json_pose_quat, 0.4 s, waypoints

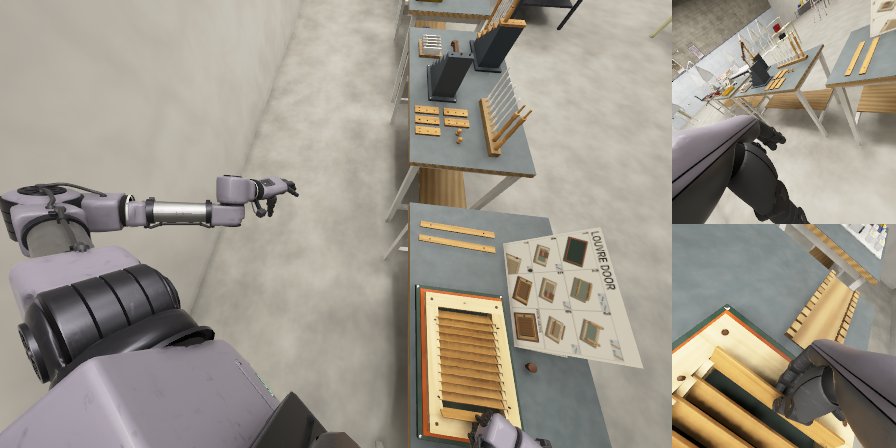R 293 -493 49, 36 24 -90, -73 -53 -43, 3, tips 14 39 125, 21 57 125, 5 57 125, -12 42 56, -28 39 51. L 361 437 260, 0 0 -100, -100 0 0, 96, tips 15 12 123, 26 -105 124, 5 -106 125, -16 -106 122, -40 -102 103. Base. Camera 204 40 954, 30 27 -92, 67 -74 0
{"right": {"position": [0.293, -0.493, 0.049], "rotation": [0.195, -0.869, 0.442, -0.107], "gripper": 0.003, "thumb": [0.014, 0.039, 0.125], "index": [0.021, 0.057, 0.125], "middle": [0.005, 0.057, 0.125], "ring": [-0.012, 0.042, 0.056], "little": [-0.028, 0.039, 0.051]}, "left": {"position": [0.361, 0.437, 0.260], "rotation": [0.000, -0.707, 0.707, 0.000], "gripper": 0.096, "thumb": [0.015, 0.012, 0.123], "index": [0.026, -0.105, 0.124], "middle": [0.005, -0.106, 0.125], "ring": [-0.016, -0.106, 0.122], "little": [-0.040, -0.102, 0.103]}, "base": [0.000, 0.000, 0.000]}

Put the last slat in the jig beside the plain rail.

{"right": {"position": [0.294, -0.493, 0.049], "gripper": 0.012, "thumb": [0.015, 0.034, 0.124], "index": [0.021, 0.063, 0.125], "middle": [0.005, 0.062, 0.125], "little": [-0.027, 0.039, 0.052]}}
